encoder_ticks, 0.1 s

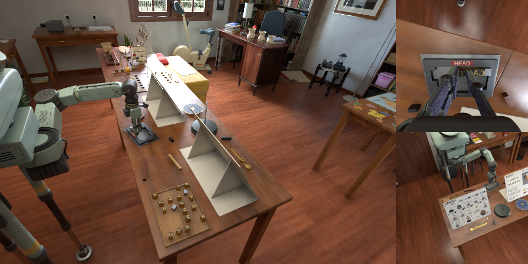R joints -96 97 79 112 -101 -97 149, 576 285 48, 1 0 -100, -24 97 -1, 19. Torso joints 550. Base. Camera 457 -680 746, 37 71 -60, 90 -42 6
958,3157,2948,3318,897,945,3740,19,550,0,0,2048

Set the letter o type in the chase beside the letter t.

958,3159,2943,3316,893,941,3741,28,550,0,0,2048
